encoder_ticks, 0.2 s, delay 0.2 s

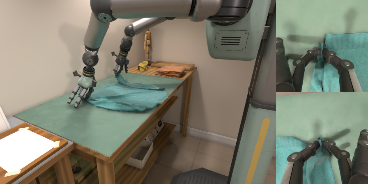R joints 97 14 -125 64 -49 2 -125, 746 -148 891, 37 0 -93, 0 -100 0, 0, tips 0 -13 146, 23 88 141, 0 5 148, -23 87 141. L joints 93 24 -125 70 -47 0 -130, 709 214 841, 31 0 -95, 0 -100 0, 0, tips 0 9 146, 23 -89 140, 0 -8 148, -23 -88 140. Torso joints 756. Base. Camera 34 819 1207, 46 -81 -36, -87 -49 -1
3147,2211,630,2773,1489,2068,623,0,0,-13,146,23,88,141,0,5,148,-23,87,141,3110,2319,626,2839,1517,2049,570,0,0,9,146,23,-89,140,0,-8,148,-23,-88,140,756,0,0,2048

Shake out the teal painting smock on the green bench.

3148,2212,630,2775,1488,2067,624,0,0,3,139,23,88,140,0,-19,134,-23,88,141,3129,2340,626,2866,1506,2048,570,0,0,-24,126,23,-83,143,0,36,114,-23,-81,144,756,0,0,2048
